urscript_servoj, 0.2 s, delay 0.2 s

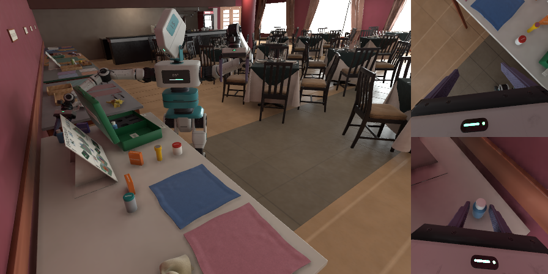R joints -62 102 27 52 159 -34 -60, 527 -726 857, 71 -4 -71, -5 -100 1, 58. L joints 129 57 -87 78 -82 112 -157, 486 400 1189, 31 0 -95, 0 -100 0, 128. Torso joints 302. Base. Camera 1729 348 1500, -87 -8 -48, -8 100 -3
servoj([-1.0735, 1.7847, 0.4783, 0.9083, 2.7710, -0.5962, -1.0473]) # right
rq_move(140) # right
servoj([2.2516, 0.9948, -1.5240, 1.3684, -1.4398, 1.9612, -2.7371]) # left
rq_move(0) # left
set_torso([0.302])
set_base([0.000, 0.000, 0.0000])

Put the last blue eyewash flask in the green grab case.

servoj([-1.0878, 1.7871, 0.4885, 0.8973, 2.7877, -0.6068, -1.0554]) # right
rq_move(150) # right
set_base([0.000, 0.000, 0.0005])
